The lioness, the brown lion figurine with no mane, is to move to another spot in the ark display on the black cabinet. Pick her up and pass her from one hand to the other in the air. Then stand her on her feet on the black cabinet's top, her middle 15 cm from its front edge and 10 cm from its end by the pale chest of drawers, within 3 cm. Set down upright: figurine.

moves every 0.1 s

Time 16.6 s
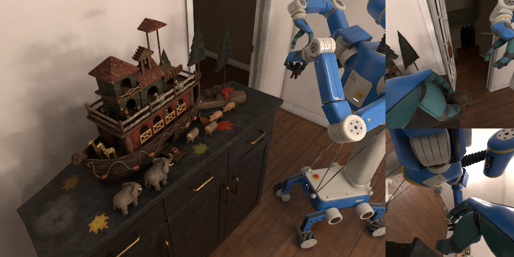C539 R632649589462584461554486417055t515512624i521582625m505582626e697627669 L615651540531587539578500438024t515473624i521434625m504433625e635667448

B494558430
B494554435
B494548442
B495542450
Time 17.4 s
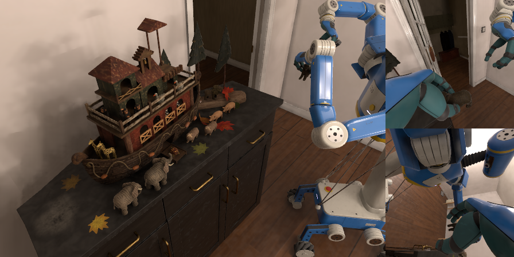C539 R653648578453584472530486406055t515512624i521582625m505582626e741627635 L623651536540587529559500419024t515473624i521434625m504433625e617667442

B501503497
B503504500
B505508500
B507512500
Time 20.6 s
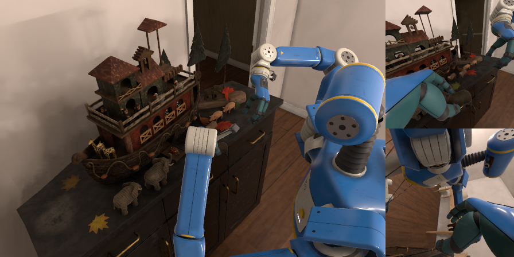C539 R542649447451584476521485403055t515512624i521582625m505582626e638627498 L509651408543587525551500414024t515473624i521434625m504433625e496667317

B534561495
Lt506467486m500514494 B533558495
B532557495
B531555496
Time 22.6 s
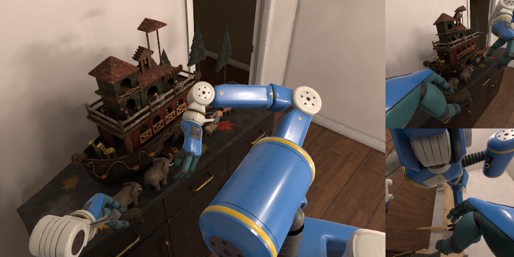C539 R485649388450584479517486403055t515512624i521582625m505582626e581627432 L450651350544587524547500412024t516473624i520433625m503434625e430667257

Lt502467487
hold
hold
hold
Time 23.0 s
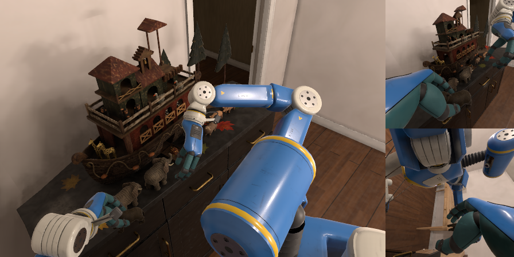C539 R485649388450584479517485403055t515512624i521582625m505582626e581627432 L450651351544587523547500412024t515473624i520434625m503434625e431667257

hold
hold
hold
L488503503500498499500
L474508507501496498500
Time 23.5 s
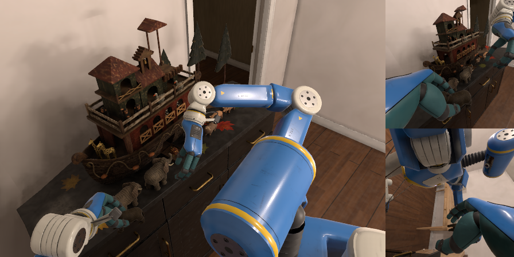C539 R485649388450584479517485403055t515512624i521582625m505582626e581627432 L450651351544587523547500412024t515473624i520434625m503434625e431667257

L462513512501495498500
L457516514501495498500
L454517516501494498500
L452517516501493498500
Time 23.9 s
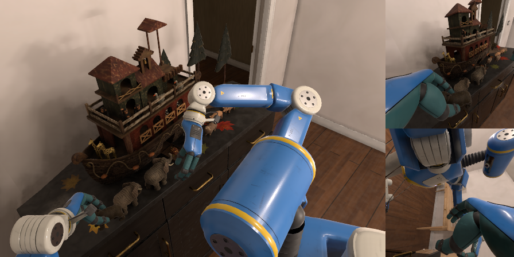C539 R485649388450584479517485403055t515512624i521582625m505582626e581627432 L432658358545585528554499416024t515473624i520434625m503434625e431670259

L452515516501493498500
L452514515501494497500
L452514514501494497500t502468487i500522491
L452514513501493498500
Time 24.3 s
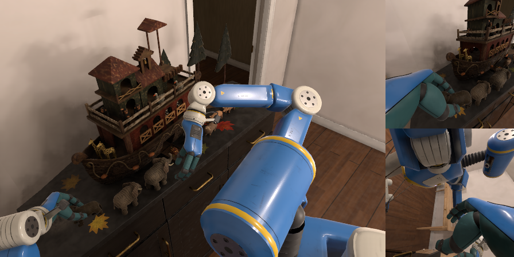C539 R485649388450584479517485403055t515512624i521582625m505582626e581627432 L415664365546583531560497420024t515473624i520434625m503434625e431670266

L454515513501493498500
L455516513501493498500
L459519512501494499500
L463523511501495499500
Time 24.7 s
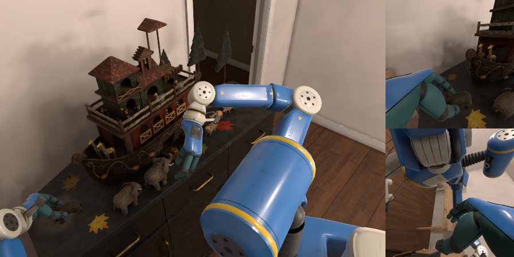C539 R485649388450584479517485403055t515512624i521582625m505582626e581627432 L394673372546581536567495426024t513473624i522435624m504434625e432668274

L470525509
L477526507500498500500t505467487i499520493
L483525505
L488523504
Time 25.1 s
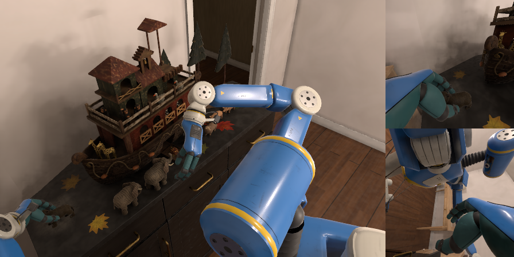C539 R485649388450584479517485403055t515512624i521582625m505582626e581627432 L384684376546580538569494428024t513473624i523435625m504433625e433667282

L491519502
L493515501
L495511500500499500500t506467487m501514494
L497508500
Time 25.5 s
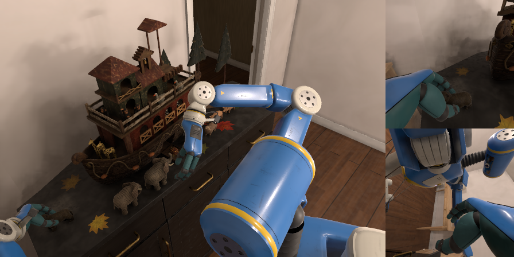C539 R485649388450584479517485403055t515512624i521582625m505582626e581627432 L380691377546580538569494428024t513473624i523436625m504433625e434668286

hold
L500502499
Lt507466487
hold
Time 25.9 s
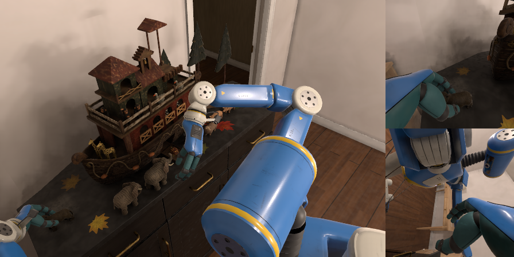C539 R486649388449584479517485403055t515512624i521582625m505582626e581627432 L380692377546580539570494429024t514473624i523436625m505433625e435668287

hold
L501500497t503482495i498510497m500507497
L502499496500500500500t499500500i500501500m500500501
L502498496t500502500i500498500m500498500
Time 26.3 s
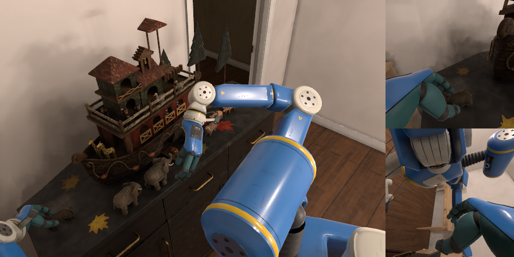C539 R486649388450584479517485403055t515512624i521582625m505582626e581627432 L380692377546580539570495429025t514475624i523435625m504433626e435668286

L501497496t500503500i501496500m500496500
L498489494t500509499i500489500m500490499
L495478492t501517499i500480500m500484499
L492466489t501512500i498486501m500488500
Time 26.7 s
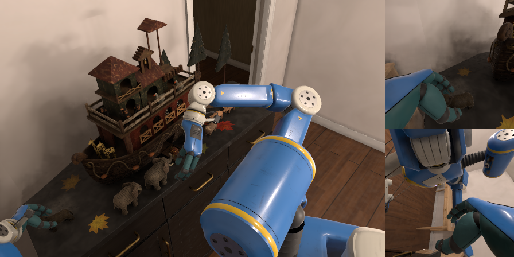C539 R485649388450584479517485403055t515512624i521582625m505582626e581627432 L379688375546580539570494429045t514484624i524423625m504423625e434666285

L493460486i498494500m500494500
L502460479t501500500
L514465473i499501500
L522473470t500499500e494510460
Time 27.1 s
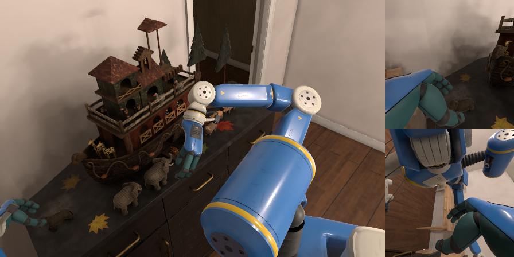C539 R486649389450584478517485403055t515512624i521582625m505582626e581627432 L379673368546580539570495429057t515490624i522417625m504417625e432662280

L525479472
L524483477
L521486482
L513490490
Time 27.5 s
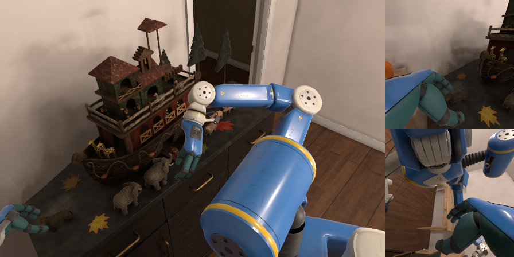C539 R485649388450584479517485403055t515512624i521582625m505582626e581627432 L387666359545580539570495429057t515489624i521417626m504417625e430665266

L506496496
hold
L501499499
hold
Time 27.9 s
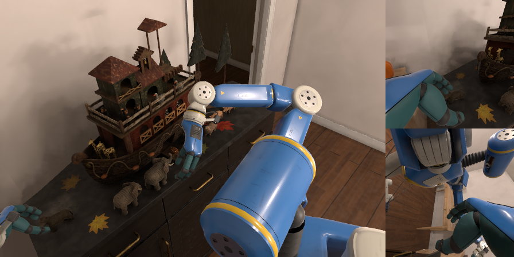C539 R485649388450584479517485403055t515512624i521582625m505582626e581627432 L389666358546580539570494429057t515489624i521417626m504417625e430666265

hold
hold
hold
hold
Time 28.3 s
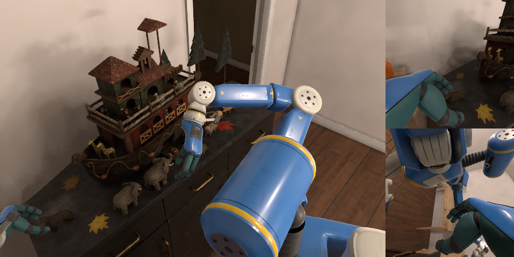C539 R485649388450584479517485403055t515512624i521582625m505582626e581627432 L389666358546580539570494429057t515489624i521417626m504417625e430665265

hold
hold
hold
hold
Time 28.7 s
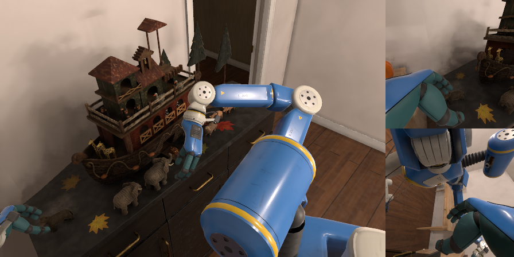C539 R485649388450584479517485403055t515512624i521582625m505582626e581627432 L389666358546580539570494429057t515489624i521417626m504417625e430665265

done
